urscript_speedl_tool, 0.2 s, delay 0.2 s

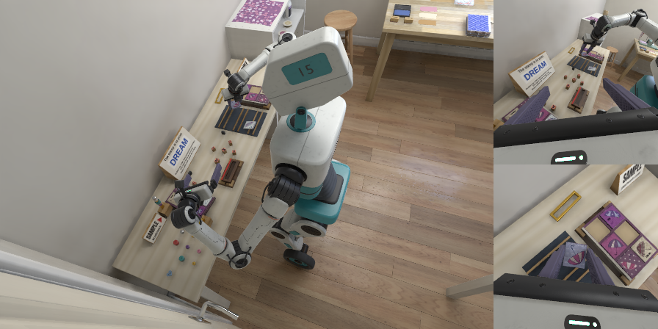R -203 1105 1088, -17 89 41, 94 2 34, 51. L -286 925 549, 5 47 88, 94 -31 11, 128. Base. Camera 1181, -11 85 52, 99 12 0

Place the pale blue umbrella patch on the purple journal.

speedl(in_tool([0.049, 0.230, 0.025, 0.59, -0.12, -1.15]), a=5) # right
rq_move(166) # right
speedl(in_tool([0.000, 0.000, 0.000, 0.00, 0.00, 0.00]), a=5) # left
rq_move(0) # left
set_base([0.000, 0.000, 0.00])
